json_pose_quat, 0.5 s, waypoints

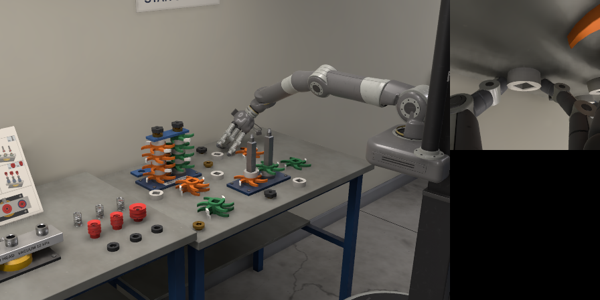R 935 12 24, 48 45 -75, -65 76 3, 46, tips 0 -38 176, 30 118 163, 0 32 178, -30 118 163. Base. Camera -705 1824 903, 63 -70 -35, -74 -67 1
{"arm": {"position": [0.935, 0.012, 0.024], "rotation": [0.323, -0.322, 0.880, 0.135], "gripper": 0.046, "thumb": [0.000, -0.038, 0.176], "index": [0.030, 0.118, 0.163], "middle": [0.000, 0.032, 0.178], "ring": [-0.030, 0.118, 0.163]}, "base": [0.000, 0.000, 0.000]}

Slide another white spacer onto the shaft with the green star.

{"arm": {"position": [0.923, 0.009, 0.047], "rotation": [0.322, -0.321, 0.880, 0.137], "gripper": 0.032, "thumb": [0.000, -0.024, 0.173], "index": [0.030, 0.104, 0.172], "middle": [0.000, 0.015, 0.173], "ring": [-0.030, 0.103, 0.173]}}
